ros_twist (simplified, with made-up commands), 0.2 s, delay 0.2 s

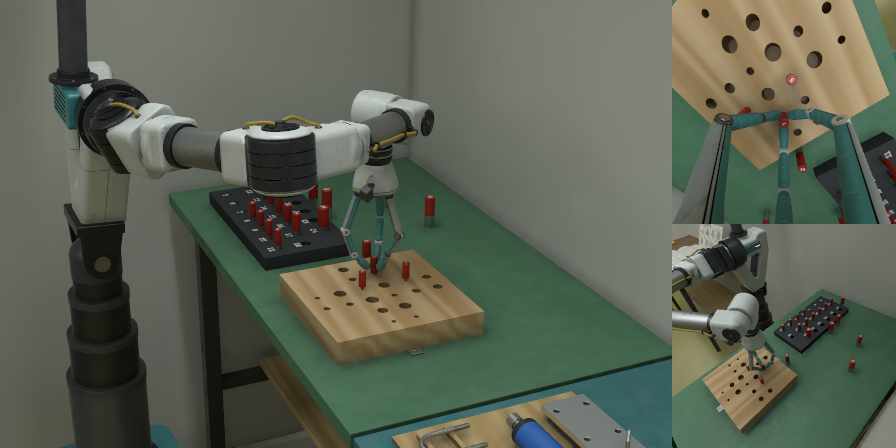R 456 -329 931, -1 -1 -100, -39 92 0, 14, tips 0 -13 199, 11 7 199, -12 7 199. Base. Camera -356 -1986 1819, 37 84 -40, 91 -41 0

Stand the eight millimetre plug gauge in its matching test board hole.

twist: {linear: {x: -0.003, y: 0.014, z: 0.095}, angular: {x: 0.00, y: 0.00, z: 0.00}}
gripper: {position: 0.020}
thumb: {thumb_x: 0.000, thumb_y: -0.007, thumb_z: 0.000}
index: {index_x: 0.000, index_y: 0.000, index_z: 0.000}
middle: {middle_x: -0.005, middle_y: 0.002, middle_z: 0.000}
cmd_vel: {linear: {x: 0.000, y: 0.000}, angular: {z: 0.00}}
